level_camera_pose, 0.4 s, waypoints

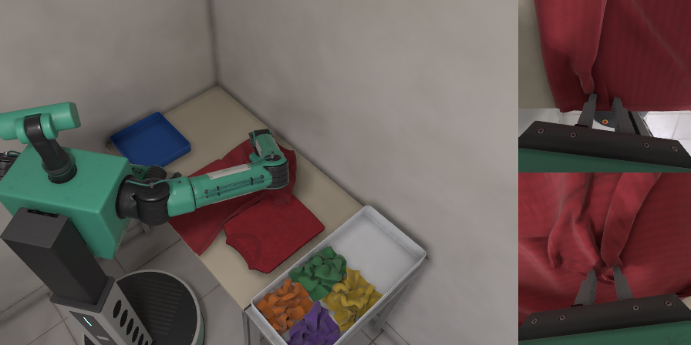R 11 1515 1199, 0 100 0, 77 0 64, 28. L -402 1520 998, 0 100 0, 50 0 -87, 27. Base. Camera 1543, 0 79 61, 100 0 0
R503879550500600500577500564028 L399880500500600500550500413027 B500500500

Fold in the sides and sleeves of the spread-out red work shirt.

L399882499
